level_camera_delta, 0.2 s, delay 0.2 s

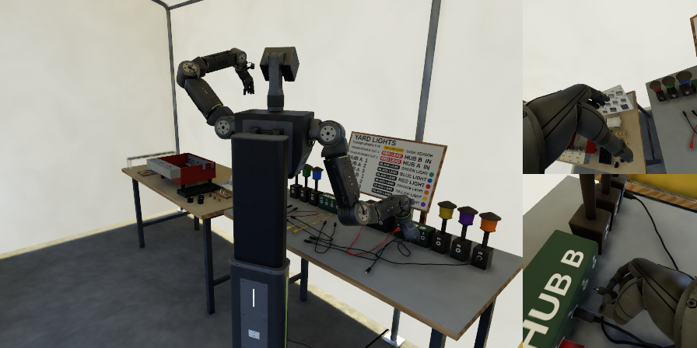R 657 714 1411, 12 83 55, 48 43 -76, 3, tips 15 27 90, 16 47 92, 5 38 53, -8 36 47, -18 35 43. L -66 105 1854, 0 100 0, -38 0 -93, 81, tips 13 10 103, 18 -89 104, 3 -90 105, -11 -90 102, -24 -88 86. Base. Camera 1570, 0 28 96, 100 0 0

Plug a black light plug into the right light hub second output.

R500500500500500500497t501506498i501495498m500500500r500500500l500500500 L500500500 B500500500
